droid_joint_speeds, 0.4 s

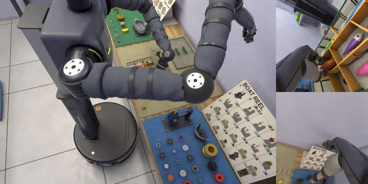R joints 101 16 -73 85 -116 97 -116, 592 -9 1282, 0 0 -100, 100 0 0, 96, tips 15 -12 123, 21 106 124, 4 106 125, -13 107 122, -28 104 102. L joints 52 37 -95 92 107 -57 -130, 344 66 804, 13 -40 -91, 94 35 -3, 7, tips 15 -32 124, 16 -63 124, 7 -45 66, -10 -42 59, -22 -41 53. Torso joints 796. Base. Camera 229 -564 1764, 2 53 -85, 100 0 3

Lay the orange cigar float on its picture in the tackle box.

[0.00, 0.00, 0.00, 0.00, 0.00, 0.00, 0.00, 0.00, 0.000, 0.000, 0.000, 0.000, 0.000, 0.000, 0.000, 0.000, 0.000, 0.000, 0.000, 0.000, 0.000, 0.000, 0.000, 0.18, 0.02, -0.09, 0.27, -0.07, 0.09, 0.52, 0.97, -0.001, -0.017, -0.003, 0.000, 0.014, -0.003, 0.000, 0.004, 0.011, 0.000, 0.004, 0.007, 0.003, 0.002, 0.008, 0.000, 0.000, 0.000, 0.000]
